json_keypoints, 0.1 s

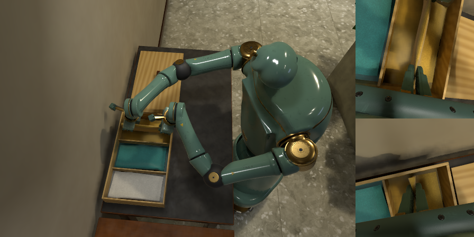R 706 -151 863, 26 -21 -94, -32 -94 13, 7. L 553 -99 864, 31 -24 -92, -32 -94 13, 6. Base. Camera 614 505 1958, -12 -50 -86, -97 23 0
{"right": {"points": [675.1, -125.3, 976.6, 710.0, -138.3, 861.7, 701.5, -163.4, 865.1]}, "left": {"points": [514.9, -71.3, 974.5, 548.4, -111.7, 865.8, 556.8, -87.2, 862.4]}, "base": [0.0, 0.0, 0.000]}

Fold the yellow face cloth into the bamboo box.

{"right": {"points": [679.6, -113.3, 966.8, 713.5, -128.8, 851.8, 704.6, -154.8, 856.1]}, "left": {"points": [518.0, -60.2, 964.4, 550.5, -103.7, 856.5, 559.3, -78.1, 852.3]}, "base": [0.1, 0.2, 0.000]}
